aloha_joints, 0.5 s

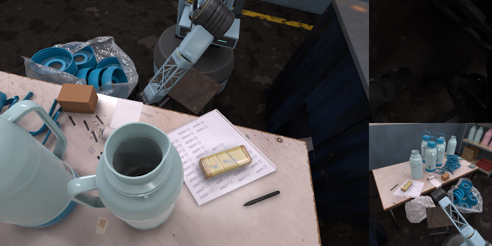R joints -9 65 -31 103 45 27 99, 654 -203 170, -8 -15 -99, -83 -53 15, 49, tips 0 -37 160, 30 92 179, 0 35 161, -30 43 179. Torso joints 7. Camera 1231 33 1237, -52 0 -85, -19 97 12
[-0.165, 1.135, -0.544, 1.791, 0.792, 0.475, 1.722, 0.32, 0.000, -0.037, 0.160, 0.030, 0.092, 0.179, 0.000, 0.035, 0.161, -0.030, 0.043, 0.179, 0.007]

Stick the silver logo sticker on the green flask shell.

[0.011, 1.230, -0.371, 1.684, 0.830, 0.440, 1.562, 0.33, 0.000, -0.038, 0.159, 0.030, 0.094, 0.179, 0.000, 0.036, 0.162, -0.030, 0.041, 0.178, 0.007]
